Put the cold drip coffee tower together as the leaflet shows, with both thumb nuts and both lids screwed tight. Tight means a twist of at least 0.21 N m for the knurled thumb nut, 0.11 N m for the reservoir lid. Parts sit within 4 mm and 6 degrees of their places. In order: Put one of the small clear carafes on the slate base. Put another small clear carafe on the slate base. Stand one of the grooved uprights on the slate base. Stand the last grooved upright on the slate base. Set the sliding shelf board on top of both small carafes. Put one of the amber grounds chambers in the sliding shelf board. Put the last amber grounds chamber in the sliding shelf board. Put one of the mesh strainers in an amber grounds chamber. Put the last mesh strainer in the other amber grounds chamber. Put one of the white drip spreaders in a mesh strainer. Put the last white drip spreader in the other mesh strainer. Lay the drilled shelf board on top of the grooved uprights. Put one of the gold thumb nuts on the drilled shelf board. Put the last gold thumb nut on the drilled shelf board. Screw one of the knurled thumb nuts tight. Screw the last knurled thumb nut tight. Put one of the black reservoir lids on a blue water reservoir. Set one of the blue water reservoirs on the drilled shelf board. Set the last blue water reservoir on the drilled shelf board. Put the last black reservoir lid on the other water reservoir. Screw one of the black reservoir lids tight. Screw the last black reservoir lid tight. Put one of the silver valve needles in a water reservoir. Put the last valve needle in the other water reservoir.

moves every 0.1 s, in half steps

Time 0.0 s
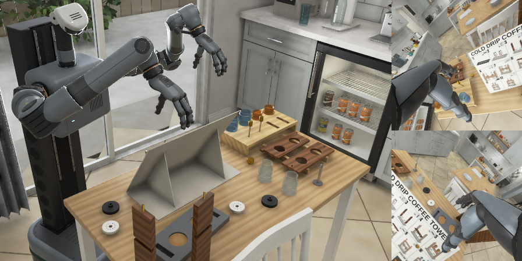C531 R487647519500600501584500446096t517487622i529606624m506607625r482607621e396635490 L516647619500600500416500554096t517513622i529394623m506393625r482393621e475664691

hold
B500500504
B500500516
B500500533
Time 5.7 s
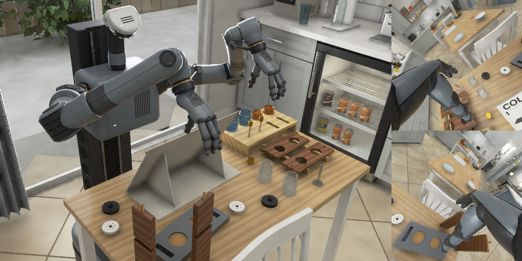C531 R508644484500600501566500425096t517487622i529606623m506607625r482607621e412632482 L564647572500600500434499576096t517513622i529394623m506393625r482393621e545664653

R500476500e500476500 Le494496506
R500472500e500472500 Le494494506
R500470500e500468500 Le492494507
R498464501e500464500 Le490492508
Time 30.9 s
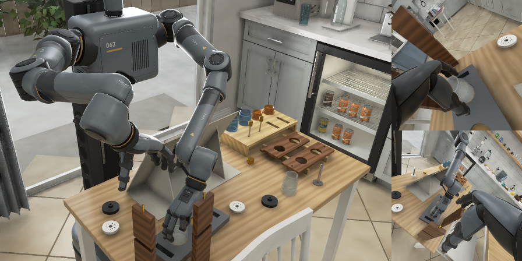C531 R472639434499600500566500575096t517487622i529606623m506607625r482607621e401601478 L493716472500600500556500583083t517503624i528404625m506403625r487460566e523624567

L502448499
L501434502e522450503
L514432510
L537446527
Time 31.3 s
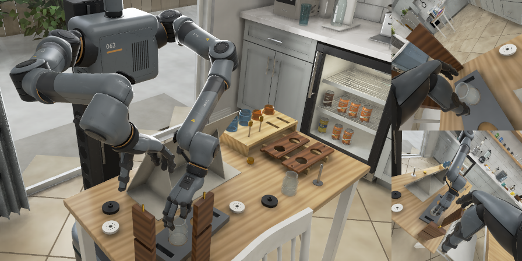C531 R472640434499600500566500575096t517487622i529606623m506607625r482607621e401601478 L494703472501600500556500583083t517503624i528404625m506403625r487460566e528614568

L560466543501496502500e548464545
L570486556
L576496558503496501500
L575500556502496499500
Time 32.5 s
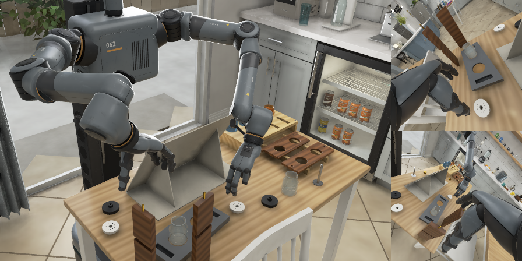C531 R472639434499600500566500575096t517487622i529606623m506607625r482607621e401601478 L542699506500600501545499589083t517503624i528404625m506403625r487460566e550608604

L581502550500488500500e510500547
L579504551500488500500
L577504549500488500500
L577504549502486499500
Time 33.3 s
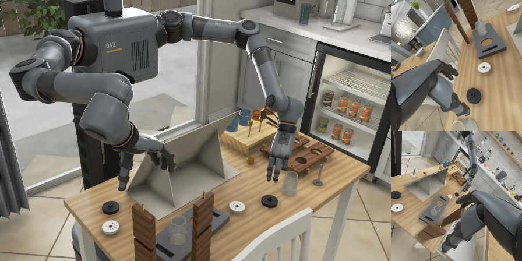C531 R472639434499600500566500575096t517487622i529606623m506607625r482607621e401601478 L576701528500600500528500596083t517503624i528404625m506403625r487460566e552611620

L580508548500488500500
L578512547500488500500
L561530540500490500500
L536552525500494500500
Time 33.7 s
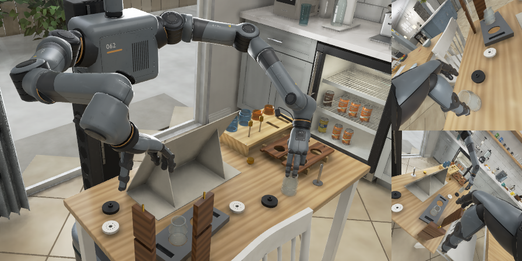C531 R472639434499600500566500575096t517487622i529606623m506607625r482607621e401601478 L592704538500600500519500598083t517503624i528404625m506403625r487460566e552615622

L515564512e493538475
L503560501502498499500
L499552498
L497540499
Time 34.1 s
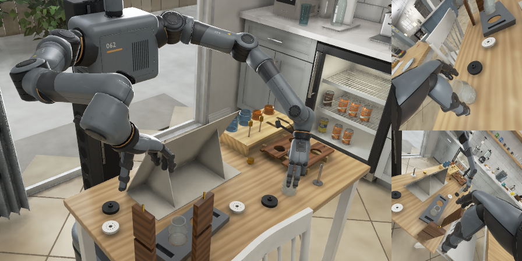C531 R472639434499600500566500575096t517487622i529606623m506607625r482607621e401601478 L594717539499600501518499598083t517503624i528404625m506403625r487460566e550623617

L498530501
L500522500
L502514499
L500506500
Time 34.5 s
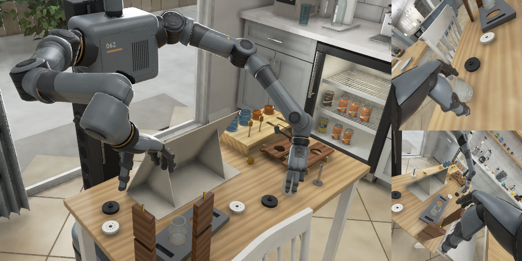C531 R472639434499600500566500575096t517487622i529606623m506607625r482607621e401601478 L594722539500600501518499598083t517503624i528404625m506403625r487460566e549627614

hold
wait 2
Lt499495500i500503500m500504500
hold
Li500503500m500504500
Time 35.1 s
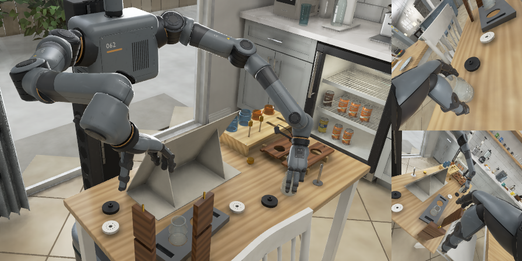C531 R472639434499600500566500575096t517487622i529606623m506607625r482607621e401601478 L594723539500600501518499598076t517499624i528406625m506406625r487460566e549627615

Lt500496500i500503500m500505500
Lt500496500
Lt500496500i500503500m500505500
Lt500496500i500503500m500505500
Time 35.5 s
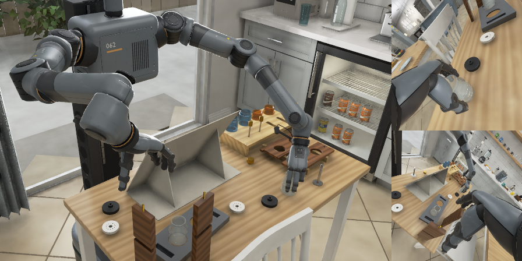C531 R472639434499600500566500575096t517487622i529606623m506607625r482607621e401601478 L594722539500600501518499598068t517495624i528409625m506411625r487460566e549627615

Lt500496500m500505500
Lt500496500i500503500m500505500
Lt500496500i500503500m500505500
Lt500496500i500503500m500505500
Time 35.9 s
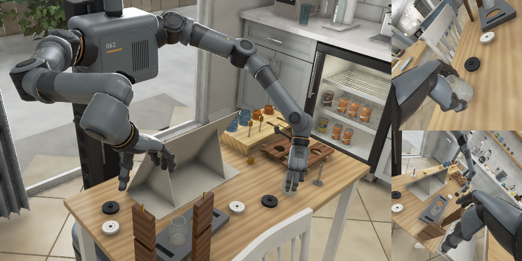C531 R472639434499600500566500575096t517487622i529606623m506607625r482607621e401601478 L594722539500600501518499598058t517490624i527413625m506417625r487460566e549627615

Lt500496500i500503500m500505500
Lt500496500i500503500m500506500
Lt500501500i500503500m500500499
Li500504500
Li500504500
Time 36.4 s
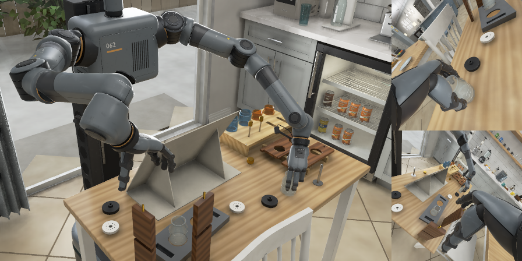C531 R472639434499600500566500575096t517487622i529606623m506607625r482607621e401601478 L594722539500600501518499598054t517489624i527417625m506420624r487460566e549627615

Li500504500
Li500505500
Lt500495499i500501499m500501500
Lt501488499i500504499m500505499r500500498
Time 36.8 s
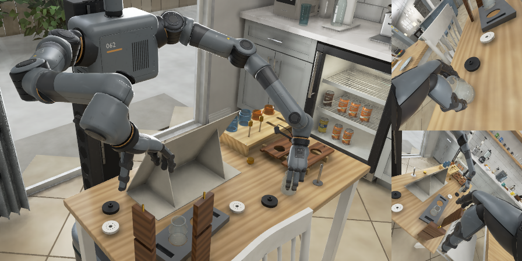C531 R472639434499600500566500575096t517487622i529606623m506607625r482607621e401601478 L594723539500600501518499598052t517489623i527420625m506420624r487460566e549627615

Lt501481498i500507499m500508499r500500497
Lt501482498i499509499m500508499
Lt501481498i499511499m500510499r500500497
Li499512499m500510498r500500497
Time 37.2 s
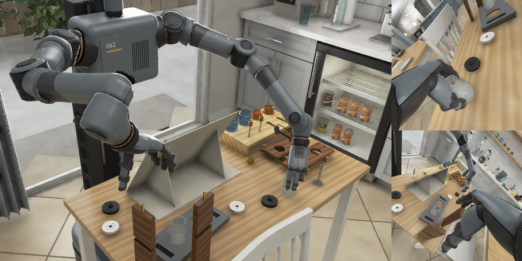C531 R472639434499600500566500575096t517487622i529606623m506607625r482607621e401601478 L594723539500600501518499598049t516487623i527420625m506421624r487459563e549627615

Li499511499
L500496500t502481497r500500497
L500488500
L499476498
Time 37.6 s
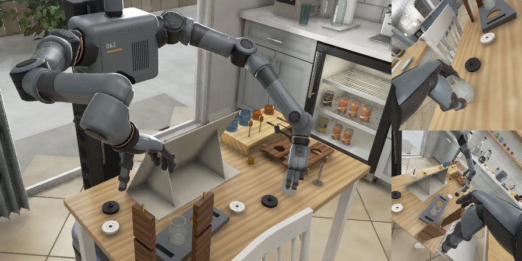C531 R472639434499600500566500575096t517487622i529606623m506607625r482607621e401601478 L594721539500600501518499598049t516487624i527421625m506422624r487459559e549627615

L497462499500502500500r500499498
L486454496500506500500
L467452490498514501500e509460520
L447458483498520501500r500499499
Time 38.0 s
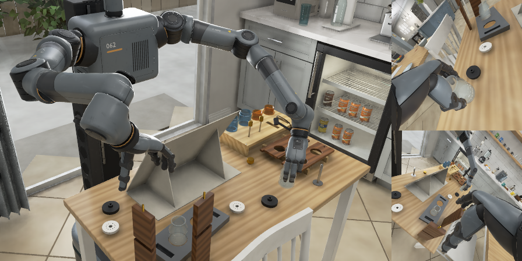C531 R472639434499600500566500575096t517487622i529606623m506607625r482607621e401601478 L590712537500600500525500597049t516487624i527421625m506422624r487458558e551620619

L432470471500522500500
L423484461500522500500
L421492456500518500500
L420496454500514500500e501488478
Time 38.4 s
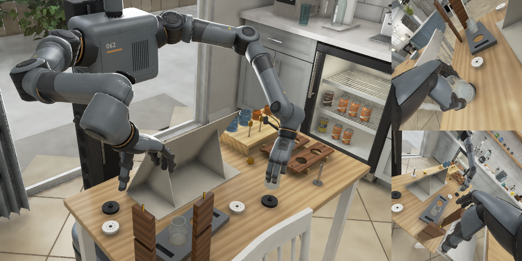C531 R472639434499600500566500575096t517487622i529606623m506607625r482607621e401601478 L573708529500600500538500592049t516487624i527421625m506422624r486458557e551616619

L422496453501514502500
L422498453501514502500
L421500449500512500500
L420498448500512500500e494494460
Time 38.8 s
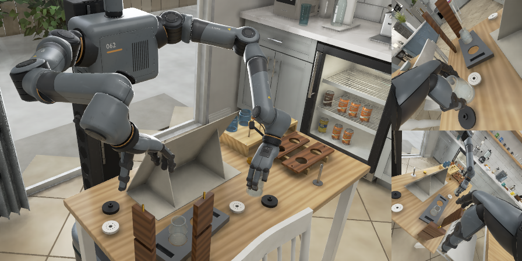C531 R472639434499600500566500575096t517487622i529606623m506607625r482607621e401601478 L556708518500600501547499588049t516487624i527421625m506422624r486458557e551615613

L421498451500512500500
L422498453498512501500
L421498456498512501500e490494459
L419496456500510500500
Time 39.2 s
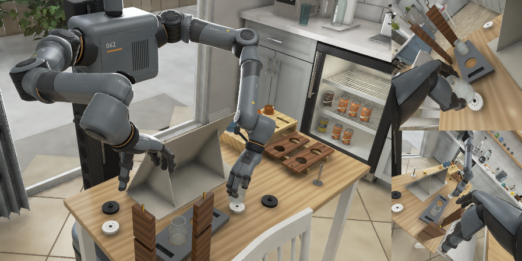C531 R472639434499600500566500575096t517487622i529606623m506607625r482607621e401601478 L539708508500600500555500583049t516487624i527421625m506422624r486458557e549614604

L419498456500506500500
L421500456t503481497
L423500457e482488449
L430502463
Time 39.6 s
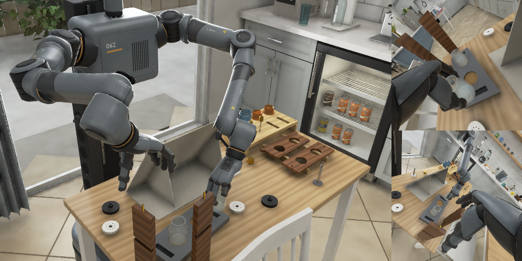C531 R472640434499600500566500575096t517487622i529606623m506607625r482607621e401601478 L523708498500600500557500582049t517487624i527420625m506422624r486458557e546613593

L435500466
L443502469
L451512475
L466520480
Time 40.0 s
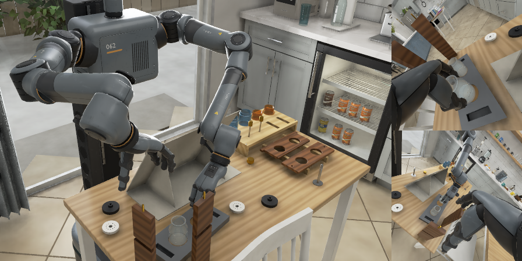C531 R472639434499600500566500575096t517487622i529606623m506607625r482607621e401601478 L511710492500600500556500583049t517487624i527420625m506422624r486458557e541612584

L482528491e484512480
L496528499
L500520500
L501514502
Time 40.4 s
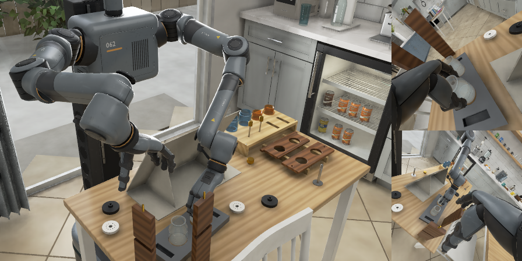C531 R472639434499600500566500575096t517487622i529606623m506607625r482607621e401601478 L510715491500600500556500583049t517487624i527420625m506422624r486458557e539615581

L500504500499502498500
L500500500
hold
hold
L502500499
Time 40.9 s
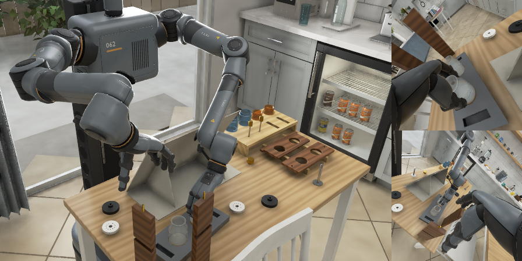C531 R472639434499600500566500575096t517487622i529606623m506607625r482607621e401601478 L510715491501600500557500582049t517487624i527420625m506422624r486458557e539615581

L502502499
L502504499
L502506499
L502508499
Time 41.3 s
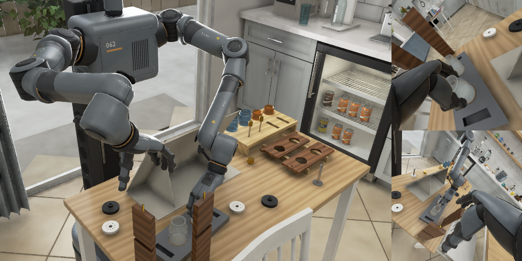C531 R472639434499600500566500575096t517487622i529606623m506607625r482607621e401601478 L510716491501600500557499582049t517487624i527420625m506422624r486458557e538617581

L500506500
L500506500
L500504500
L497504499
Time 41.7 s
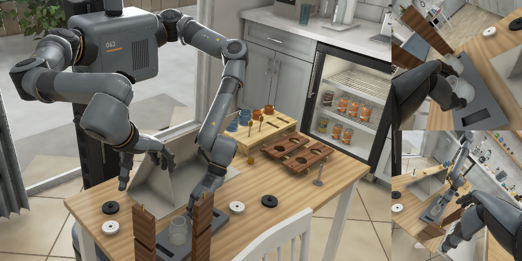C531 R472639434499600500566500575096t517487622i529606623m506607625r482607621e401601478 L510718491500600500557500582049t517487624i527420625m506422624r486458557e538618581

L497506499
L500504500
L502502499t500481498
hold
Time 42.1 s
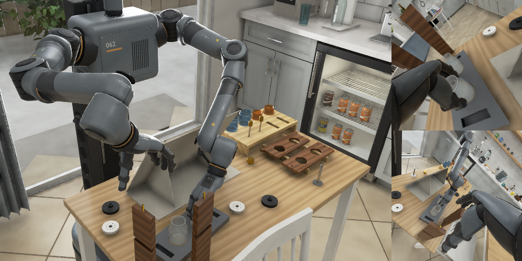C531 R472639434499600500566500575096t517487622i529606623m506607625r482607621e401601478 L510719491501600500557500582049t517487624i527420625m506422624r486458557e538619581

hold
hold
Rt500502501i500498501m500497500r500497500 L500504500t501485498i500508499m500507498
Rt500508502i499492501m500492500r501492500 Lt500495500i500503500m500502500
Rt500511501i499489501m500488500r501488500 Lt500501500i500499500m500499500
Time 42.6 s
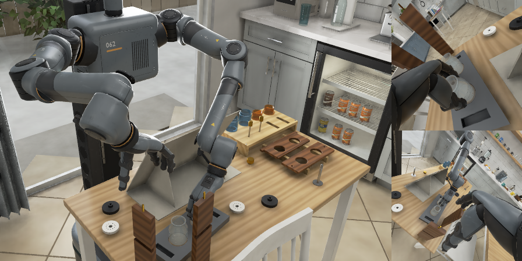C531 R472639434499600500566500575096t517490623i529603625m506604625r482603621e401601478 L510719491501600500557499582050t517487624i527420625m506422624r486458557e538619581

Rt500511501i499489500m500488500r501488500 Lt500501500i500498500m500499500
Rt500512500i499489500m500488500r501488500 Lt500501500i500498500m500498500
Rt500512500i499488500m500488500r501488500 Lt500502500i500498500m500498500
Rt500511500i499490500m500489500r501490500 Lt500505500i500495500m500493500r500501501
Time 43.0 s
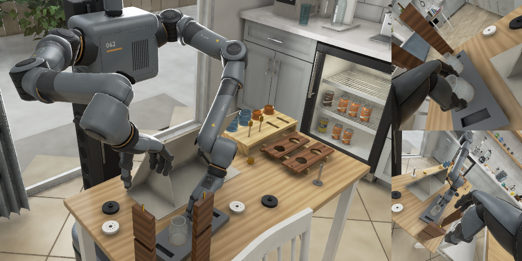C531 R472639434499600500566500575066t517505624i527587625m506588625r484587621e401601478 L510719491501600500557499582054t516490624i527418625m506420624r486458557e538619581

Ri500496500m500498500 Lt500510500i501490500m500489500r500501505
Rt499500500i500499500m500499500r500499500 Lt500513500i501487500m500486500r500502506
Rt499500500i500499500m500499500r500499500 Lr500501506
Rt500511499i499492499m500495499 Lt500505500m500494500r500501505
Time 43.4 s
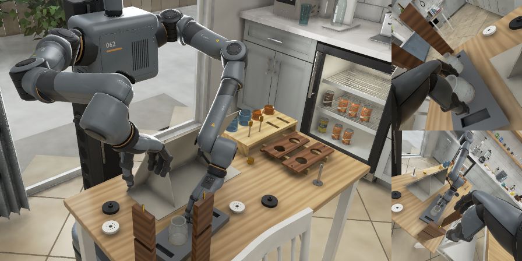C531 R472639434499600500566500575056t517510624i527582625m506583625r484582621e401601478 L510719491501600500557500582080t516502624i528405625m506405624r487460563e538619581

Rt500501500i500499500m500498500
Rt501505500i500497500m500497500 Lr500500502
Rt500496500i500503500m500501500
Ri500502500 L500498500
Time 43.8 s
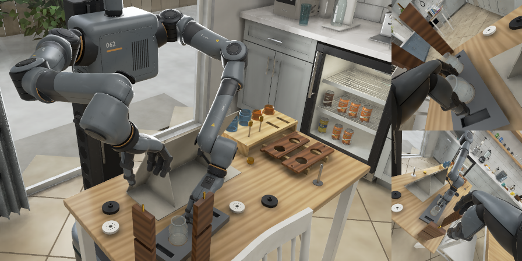C531 R472639434499600500566500575049t517515624i527579624m506580624r484581621e401601478 L510719491501600500557500582083t516504624i528404625m506403624r487460566e538619581

Rm500501500 L500492500
L500482500
L500466500
L500452500e510462503
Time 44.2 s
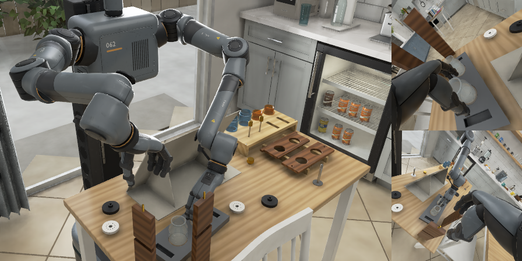C531 R472639434499600500566500575052t517513623i527581625m506581624r484581621e401601478 L510714491501600500557500582083t516504624i528404625m506403624r487460566e539616581

L502440499
L503432501
L522434515501498502500
L543444532501496502500
